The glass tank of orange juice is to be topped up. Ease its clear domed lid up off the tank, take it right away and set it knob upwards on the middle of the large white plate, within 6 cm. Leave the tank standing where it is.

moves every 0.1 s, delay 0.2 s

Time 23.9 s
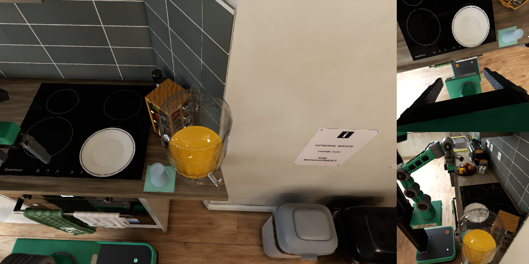C558 R382654324500600500600500497110e375626240

hold
R501500501
R507498505502503500500
R517496511505507500500
R529493518508511499500
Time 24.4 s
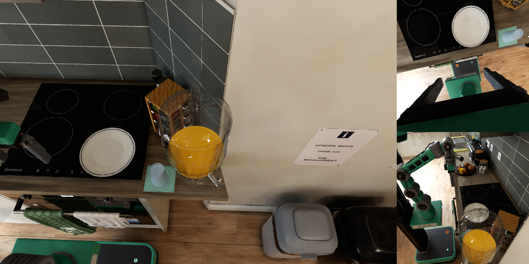C558 R382654324500600500600500497110e375626240

R541490523511514497500
R555487525513518496500
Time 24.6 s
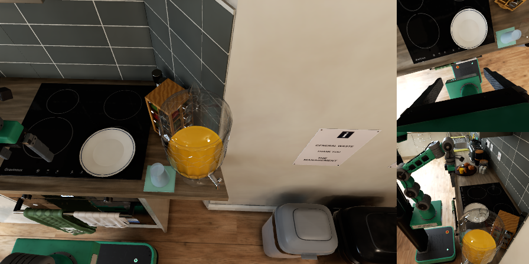C558 R386653327500600505600501490110e374626241

R568483522515521495500
R580479518516523493500
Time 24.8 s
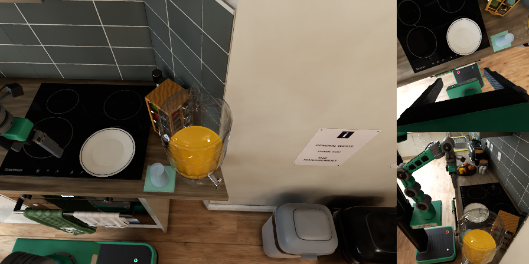C558 R393652330502599510598500482110e374626242

R588476510516524491500
R593473499516525490500
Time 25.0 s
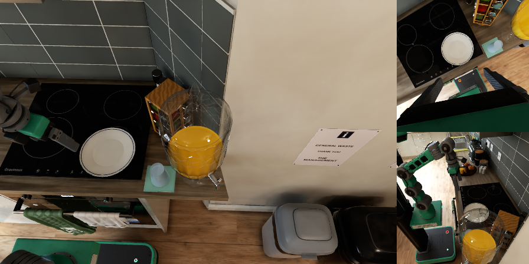C558 R406648335506598519595500468110e373625245

R593471489515525488500
R587471480513522488500
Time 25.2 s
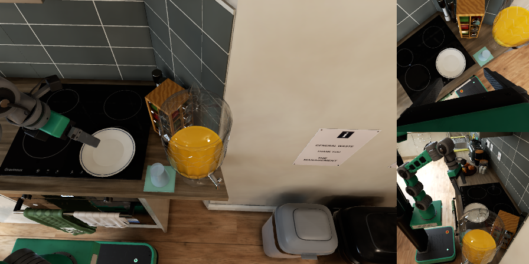C558 R423644338515595528588500453110e373625248

R578473474511520488500
R567476471509517490500
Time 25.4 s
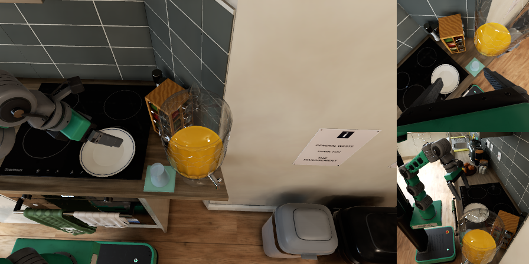C558 R442638337526590534579500438110e374625251

R552481472507513491500
R535487479504509493500
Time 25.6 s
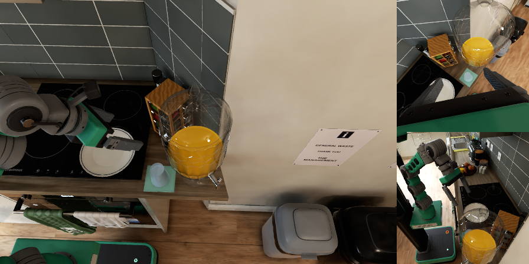C558 R460632331540584537567500426110e376625254

R518493487502504496500
hold
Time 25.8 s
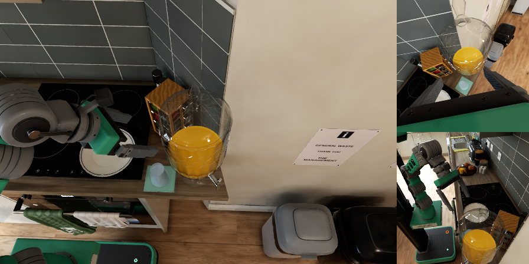C558 R468629327546581537562501422110e376625254

hold
hold
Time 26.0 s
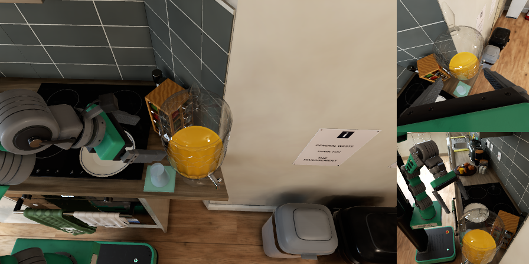C558 R472627325549579536559500420110e376625254

hold
R501499499
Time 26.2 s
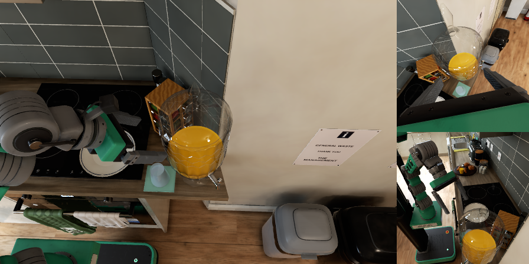C558 R472627324550579536559500419110e376625254

R500495499e500495500
R500489500e499488500
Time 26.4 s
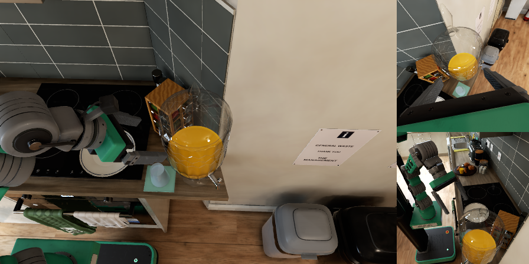C558 R472627324550579536559500419110e376625254

R500482500e499480499
R500476500e500476500
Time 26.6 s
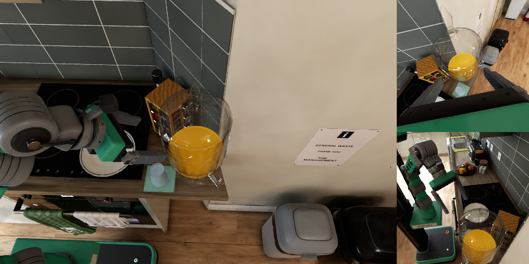C558 R472626324550579536559500419110e376624254

R500471500e502475502
R500471500e503476502
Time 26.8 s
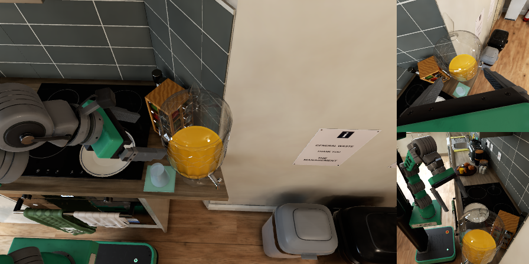C558 R472621324550579536559500419110e376620254

R500473500e502476501
R500477500e500476500
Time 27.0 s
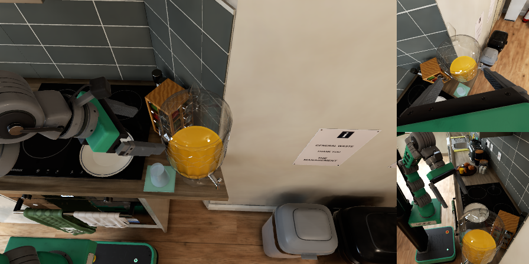C558 R472615324550579536559500419110e376615254

R500477500e499476500
R500478500e499477500
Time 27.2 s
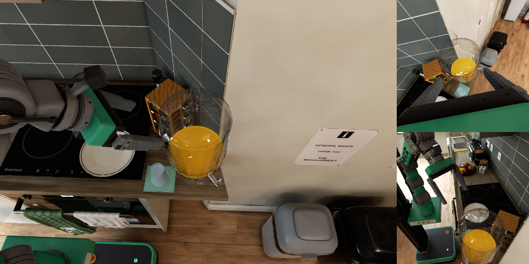C558 R472609324550579536559500419110e377608254

R500477500e500477500
R500476500e500476500
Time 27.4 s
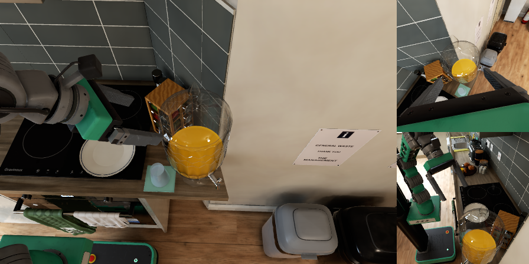C558 R472605324550579536559500419110e376605254

R500478500e499476499
R500484500e496477497
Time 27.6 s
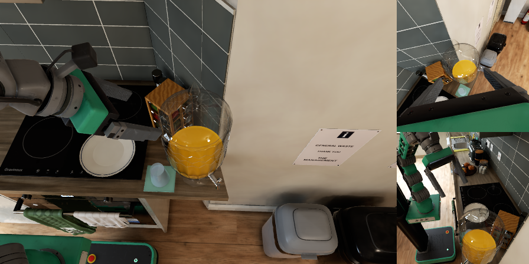C558 R472600324550579536559500419110e376601254

R500491500e497486498
hold
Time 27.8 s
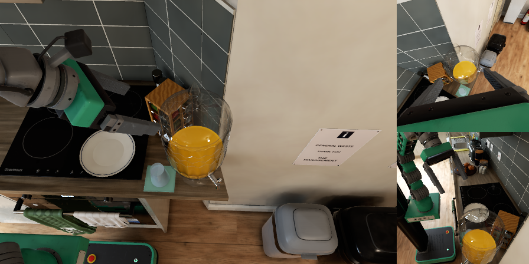C558 R472596324550579536559500419110e376596254

hold
R503501503
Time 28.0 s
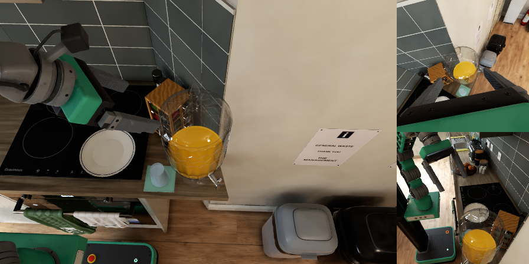C558 R472595324550579536559500419110e375592254

R507502506
R513506511
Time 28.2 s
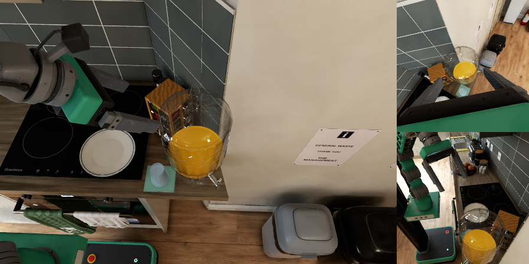C558 R473595324550579536559500419110e376592254

R519509516
R526512522
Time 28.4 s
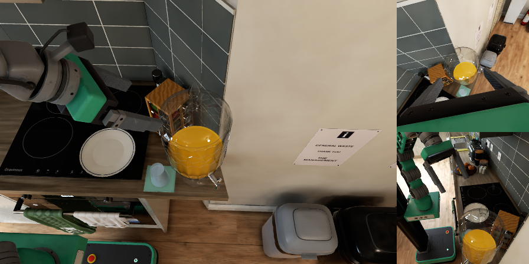C558 R475596326550579536559500419110e378592255

R532514527500500500460
R536516529500500500460
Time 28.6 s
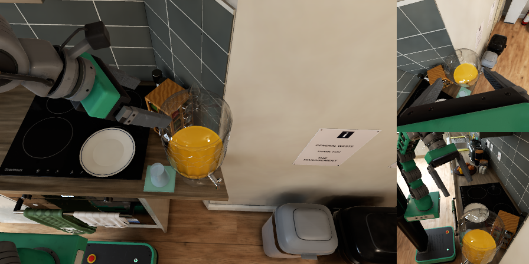C558 R480598330549579536559500420110e382592259

R536518529501499499460
R532519526501499499500
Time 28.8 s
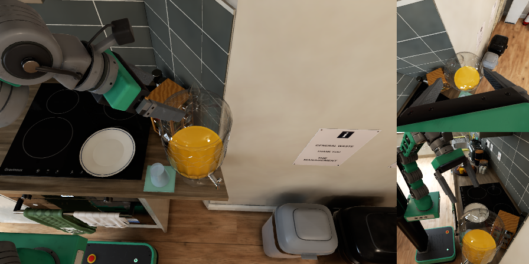C558 R487601337549579536559500419110e389594264

R527519522
R520516516500500499460
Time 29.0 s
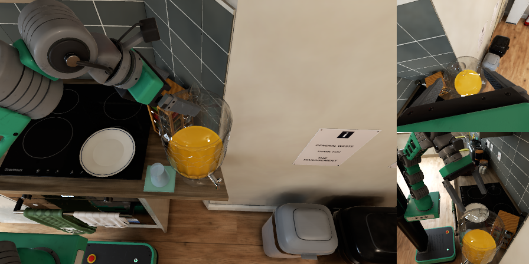C558 R493605341549579537560500420110e392595266

R514514511500500499461
R508510506
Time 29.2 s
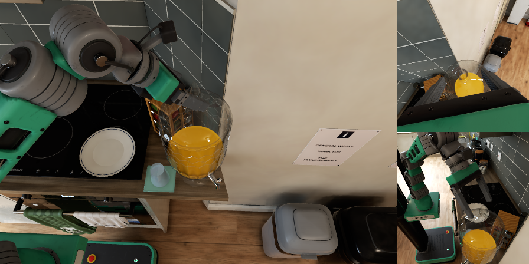C558 R498609345549579537560500420092e397597270

R505507504
R502504502
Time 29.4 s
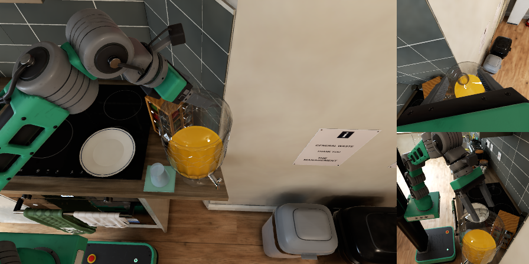C558 R500611347549579536560500420074e400598272

hold
hold
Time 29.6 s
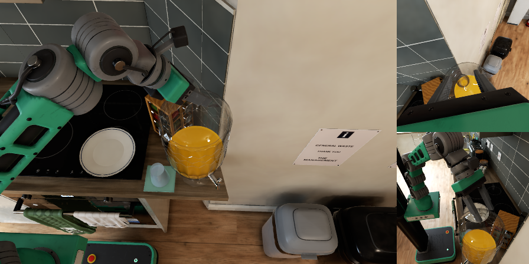C558 R501613348549579537560500420058e400598272

R500499500501500500460
R500500500500500500460
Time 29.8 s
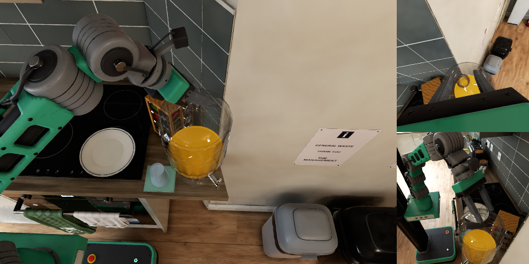C558 R501613348549579537560500420058e400598272

R500500500500500500460
R500500500500500500460
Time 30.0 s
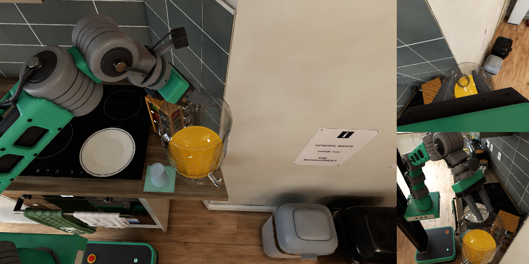C558 R501613348549579537560500420044e400598272

hold
hold
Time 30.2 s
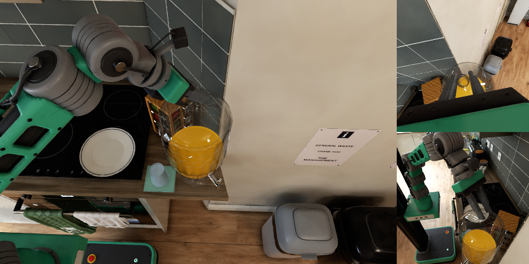C558 R501613348549579537560500420031e400598272

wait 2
R500497500
R500494501
R500490501
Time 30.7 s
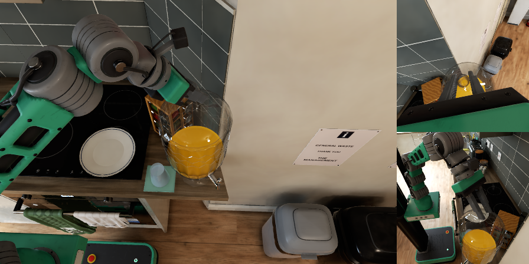C558 R501613348549579537560500420031e400598272

R499487500
R499482499
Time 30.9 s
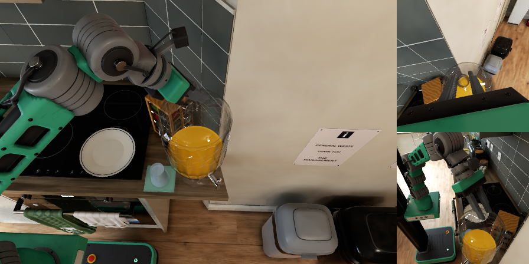C558 R501612348549579537560500420031e400598272

R499479499
R500481500
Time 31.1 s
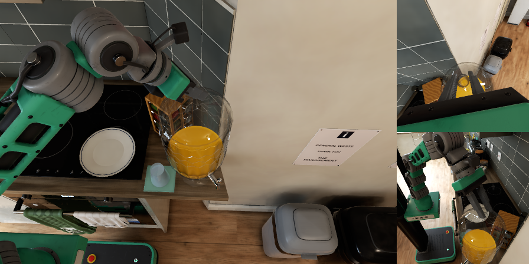C558 R501610348549579537560500420031e402599273

R500487500
R500493500
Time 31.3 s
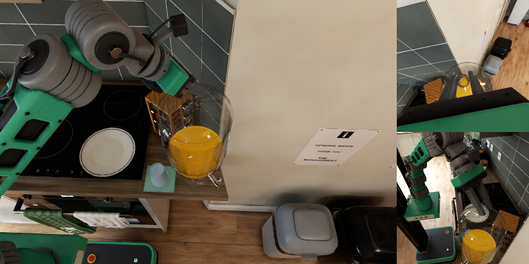C558 R501606348549579537560500420031e404600275

hold
hold
